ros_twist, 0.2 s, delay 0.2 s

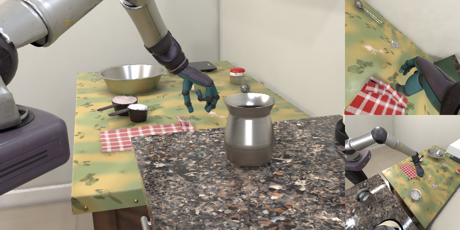R 737 14 75, 0 0 -100, 68 -73 0, 34, tips 15 22 124, 24 71 125, 6 71 125, -10 40 66, -22 39 59. Camera -343 -652 483, 77 55 -32, 56 -82 -5

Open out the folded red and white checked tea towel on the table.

twist: {linear: {x: -0.125, y: 0.203, z: 0.009}, angular: {x: 0.01, y: -0.01, z: -0.50}}
gripper: {position: 0.034}
thumb: {thumb_x: 0.000, thumb_y: 0.000, thumb_z: 0.000}
index: {index_x: 0.000, index_y: 0.000, index_z: 0.000}
middle: {middle_x: 0.000, middle_y: 0.000, middle_z: 0.000}
ring: {ring_x: 0.000, ring_y: 0.000, ring_z: 0.000}
little: {little_x: 0.000, little_y: 0.000, little_z: 0.000}
